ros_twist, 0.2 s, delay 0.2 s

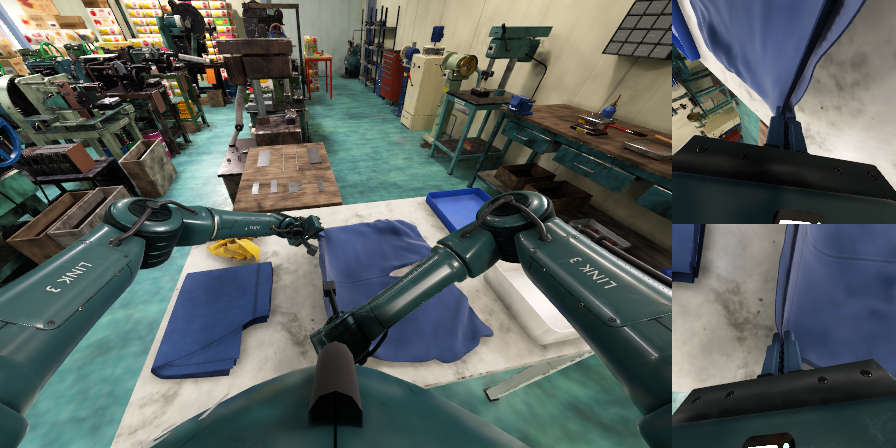R 345 3 85, 43 10 -90, 47 -87 13, 3. L 664 54 86, 53 -44 -72, -13 80 -59, 3. Base. Head 0 42. Camera 113 0 637, 74 0 -67, 0 -100 0

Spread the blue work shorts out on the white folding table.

right_twist: {linear: {x: -0.023, y: 0.119, z: -0.053}, angular: {x: -0.13, y: 0.00, z: -0.07}}
right_gripper: {position: 0.000}
left_twist: {linear: {x: -0.021, y: 0.124, z: -0.056}, angular: {x: 0.11, y: 0.06, z: -0.03}}
left_gripper: {position: 0.000}
cmd_vel: {linear: {x: 0.000, y: 0.000}, angular: {z: 0.00}}
head: {pan: 0.00, tilt: 0.00}
